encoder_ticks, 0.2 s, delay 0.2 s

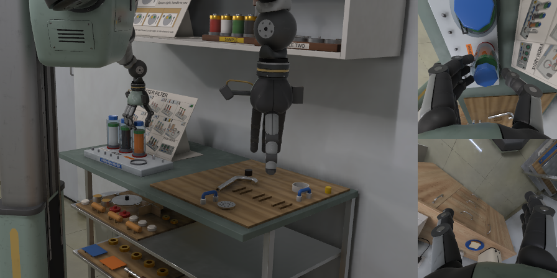R joints 116 53 -127 116 -70 7 59, 468 -300 363, 0 0 -100, 0 100 0, 126, tips 0 -75 145, 23 74 147, 0 74 147, -23 74 147. L joints -29 60 79 14 -66 -46 -167, 18 844 166, 2 2 -100, 80 60 3, 57, tips 0 35 145, 23 -32 147, 0 -40 147, -23 -32 147. Torso joints 947. Base. Camera 389 -1231 614, -4 97 -23, 100 4 2
3368,2652,609,3362,1252,2132,2717,126,0,-75,145,23,74,147,0,74,147,-23,74,147,1719,2733,2943,2206,1301,1529,152,57,0,35,145,23,-32,147,0,-40,147,-23,-32,147,947,0,0,2048

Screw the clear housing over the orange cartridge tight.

3367,2652,608,3362,1253,2131,2717,126,0,-75,145,23,74,147,0,74,147,-23,74,147,1729,2697,2990,2267,1305,1459,464,66,0,41,145,23,-39,147,0,-46,147,-23,-39,147,948,0,0,2048
